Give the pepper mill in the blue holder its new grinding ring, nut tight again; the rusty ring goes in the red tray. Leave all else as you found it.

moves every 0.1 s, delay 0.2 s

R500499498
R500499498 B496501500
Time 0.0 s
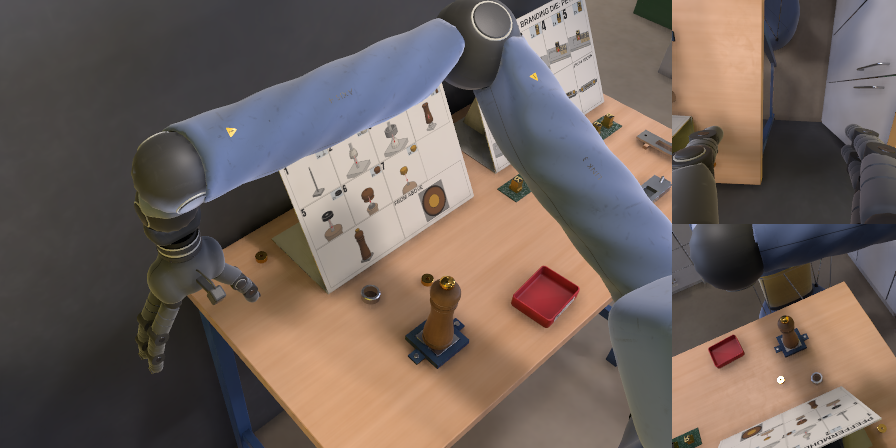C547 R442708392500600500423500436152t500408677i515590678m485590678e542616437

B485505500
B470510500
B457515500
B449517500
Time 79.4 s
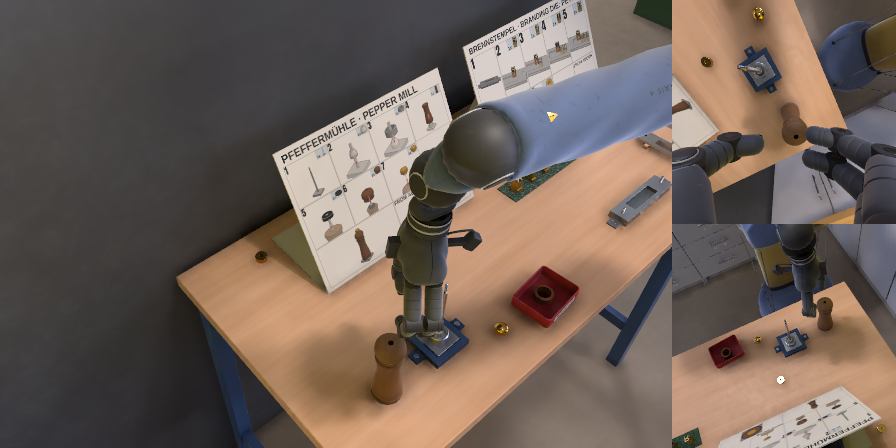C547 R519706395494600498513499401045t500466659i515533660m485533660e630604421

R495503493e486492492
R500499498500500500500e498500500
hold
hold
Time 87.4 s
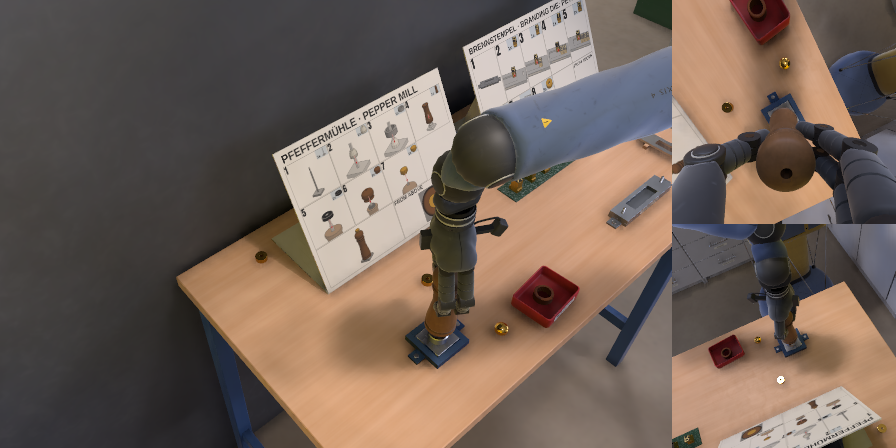C547 R540720415503600500513499401029t500472676i515524678m485524678e643600417

hold
R500503498
R500508499
R500511499
R500509499e498512509
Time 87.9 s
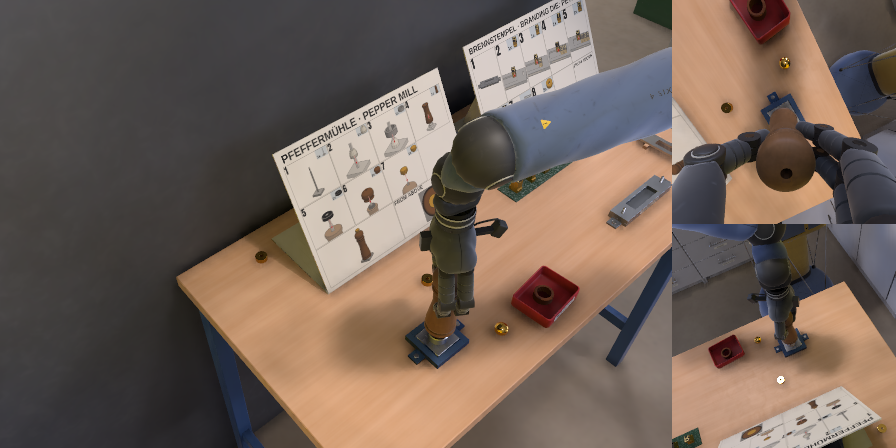C547 R540722415503600500513500401029t500472676i515524678m485524678e642601418

R500508498e499516511
R500507498e500516511
R500506498e499512508
R500506498e498508506
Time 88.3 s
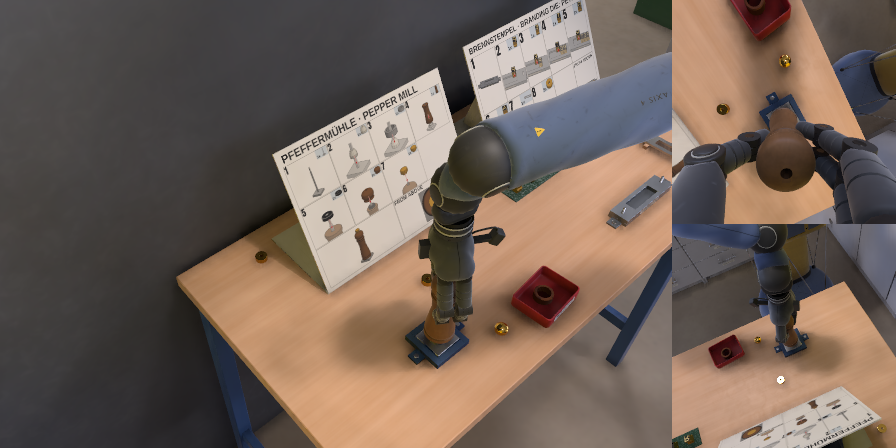C547 R540726415503600500513500401029t500472676i515524678m485524678e642606422

R499506498e498507505
R500505499
R500502499
hold
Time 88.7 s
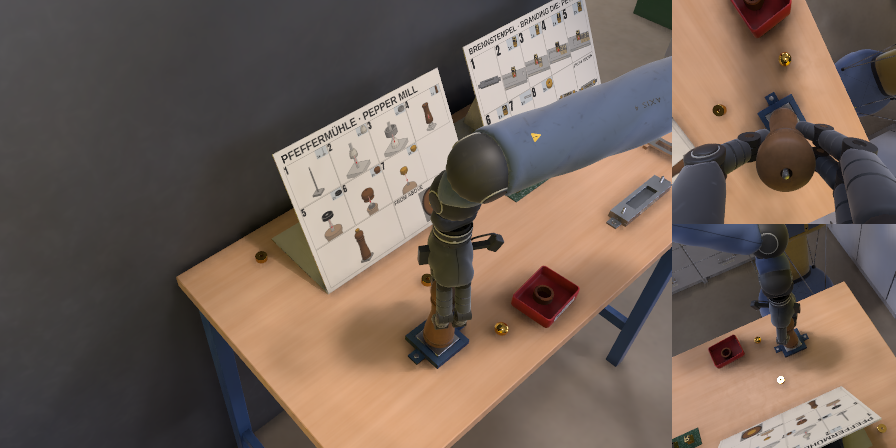C547 R540730415503600500513500401029t500472676i515524678m485524678e641608424

hold
R500500498500499500500t500513496i500489497m500489497
R500500498500498500500t500504499i500496499m500496499
Rt500499500i500501500m500501500
Rt500498500i500502500m500502500
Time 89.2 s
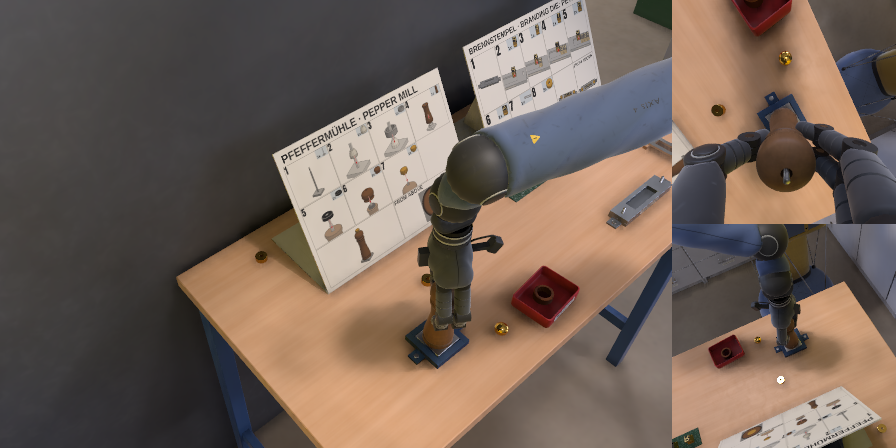C547 R540730415503600500514499401029t500472676i515524678m485524678e641608424

Rt500497500i500504500m500504500
R500497499t500497500i500504500m500504500
R500486499t500488500i500513500m500514500
R500473498500500501500t500483500i500519500m500519500
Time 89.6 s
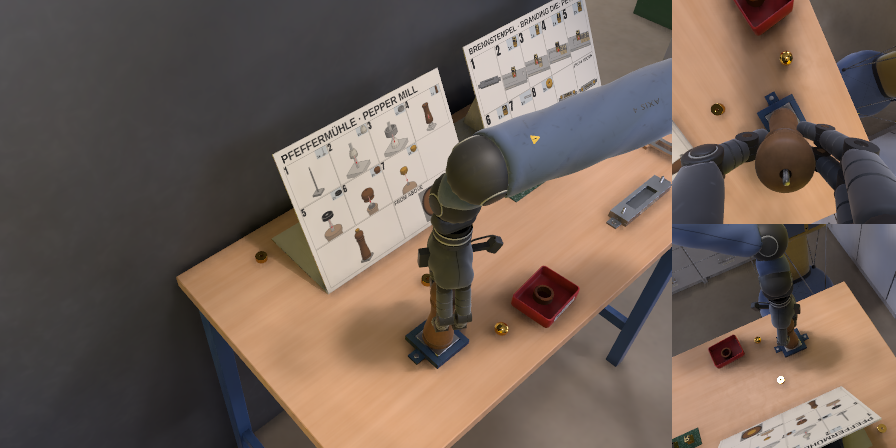C547 R540730415503600500514499401036t500469677i515527678m485526678e641608424

R500460498t500487500e513485488
R502454499501500501500t500493500e515482485
R510457501501499501500m500504500e523486487
R522467503500498501500e533494491
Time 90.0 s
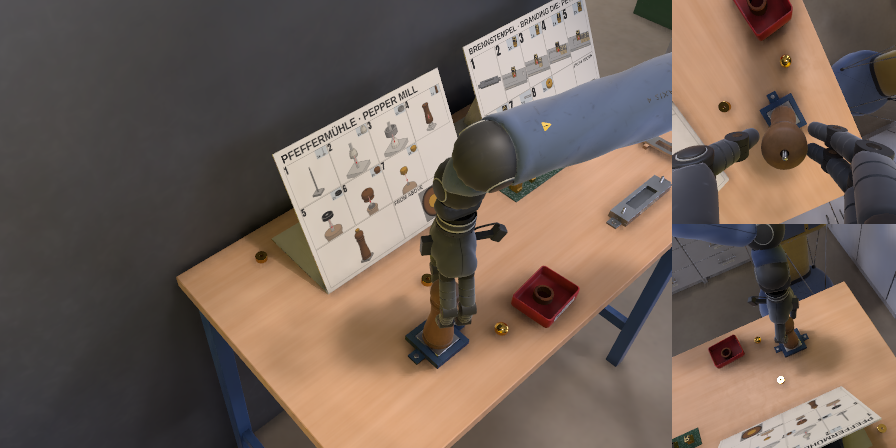C547 R540718415502600500514500401068t500453677i515544678m485544678e646602419

R536487506499496501500e542505496
R544506508500494500500e545515502
R545523507500492499500e541522506
R539532506500492499500e534525508
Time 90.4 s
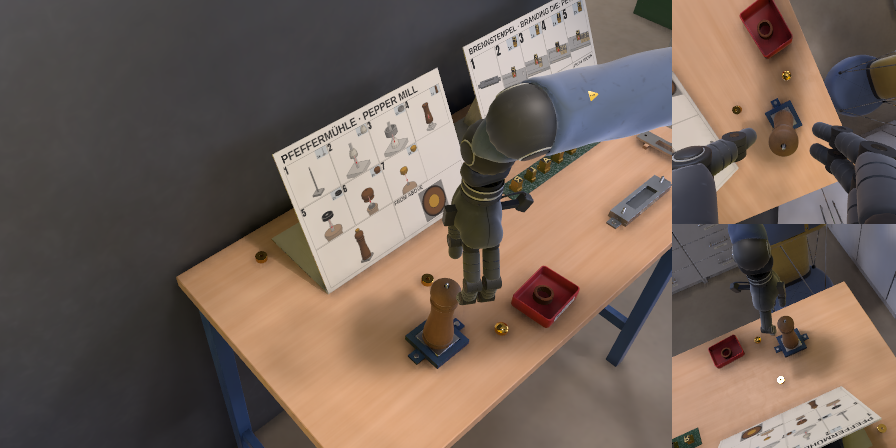C547 R551708418499600500519500402071t500452677i515546678m485546678e663603417

R530540504500492499500e525527511
R523545503501492499500e517528513
R515547501501493500500e509527514
R510545500500494500500e504525514
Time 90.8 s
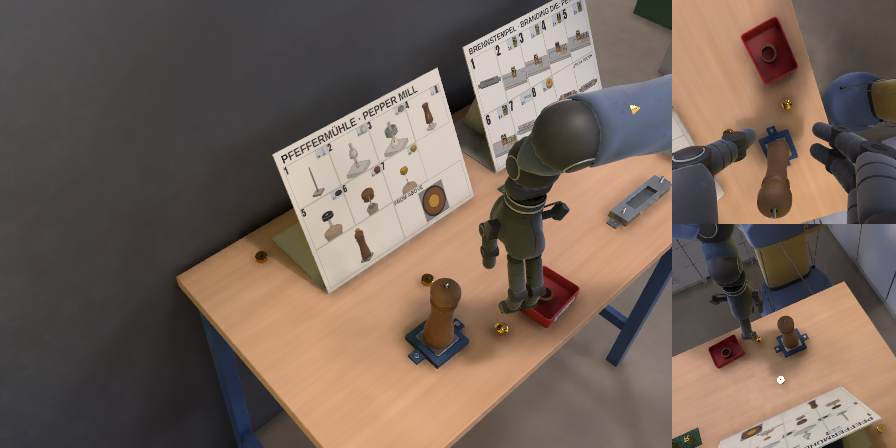C547 R567723421500600500530500405071t500452677i515546678m485546678e674614421

R505535499500496500500e500519511
R502523499500498500500
R500509498
R500502498
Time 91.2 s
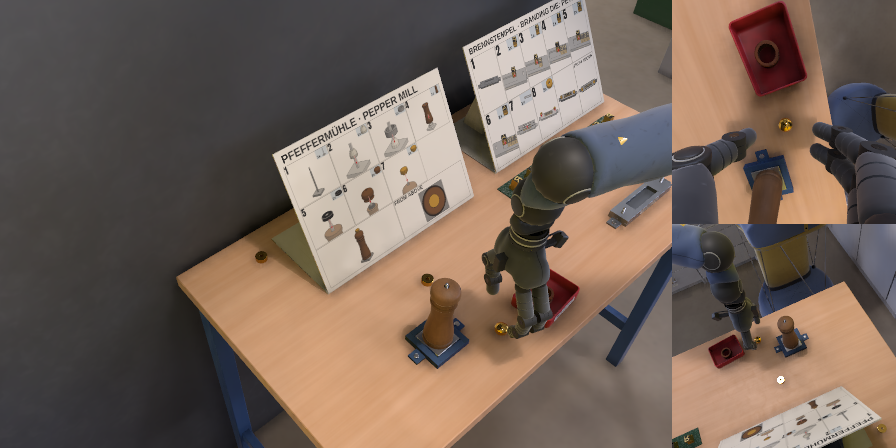C547 R570741421500600500538499407071t500452677i515546678m485546678e674621425

hold
hold
R498508499t500504500i500496500m500496500e500514508
R497518499t500512500i500488500m500488500e498525514
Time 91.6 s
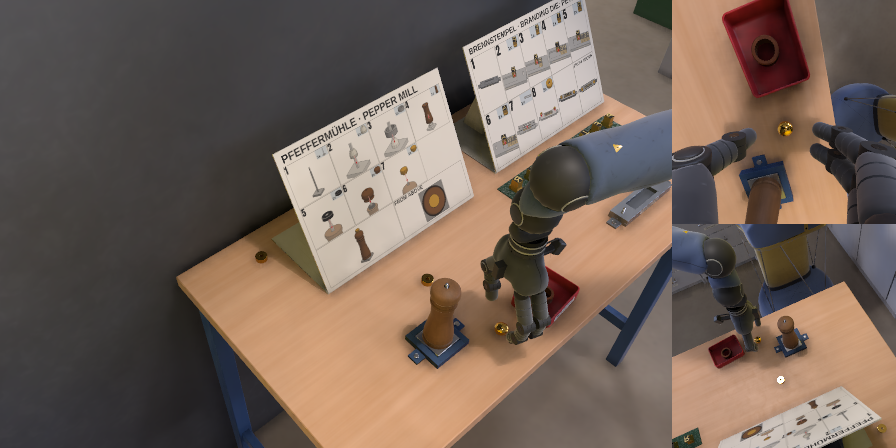C547 R571743421500600500538500407071t500452677i515546678m485546678e674622425

R498521499t500512500m500488500e498524513
R499517499t500512500i500488500m500488500
R500512498t500504499i500497500m500497500
R500509498t500513496i500490498m500490498
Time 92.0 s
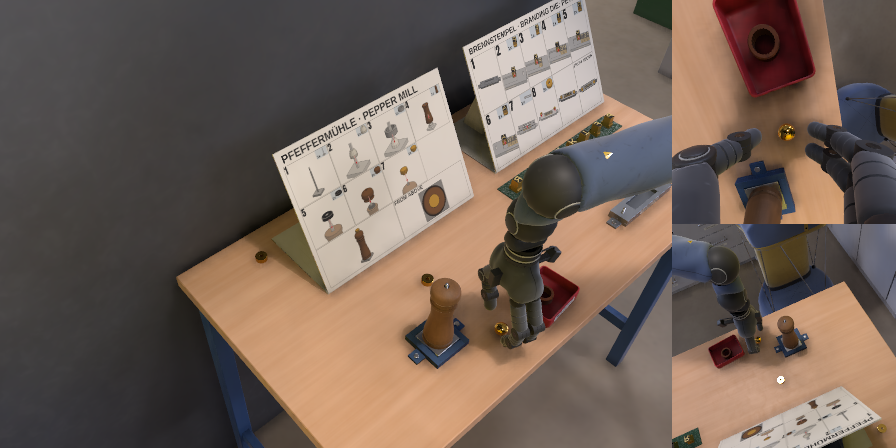C547 R570750422500600499538499407051t500463677i515536678m485536678e672629430

R500505499t500502500i500499500m500499500
R500503499t500510498i500492499m500492499
Rt500515496i500487497m500486497
Rt500516495i500486497
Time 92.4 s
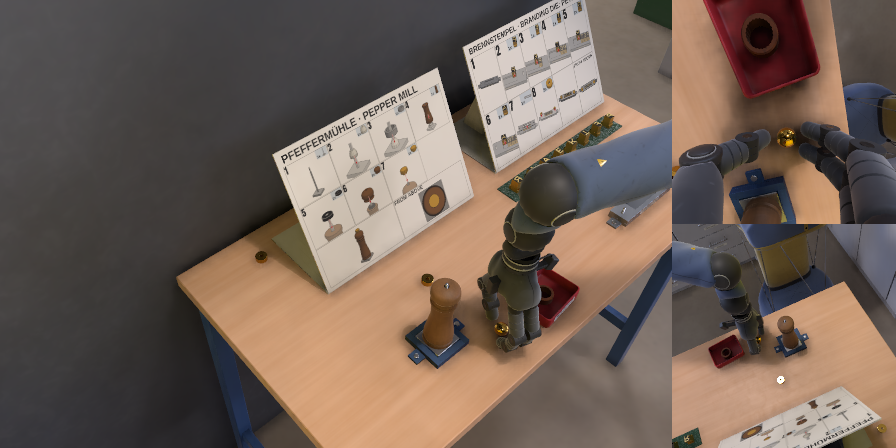C547 R570753421500600499538499407035t500472675i515530677m485530677e672631431

Rt500514496i500487497m500487497
R500499499501499500500t500517493i500484496m500485496
R501497499501498500500i500483495
Rt500518492i500481494m500484495
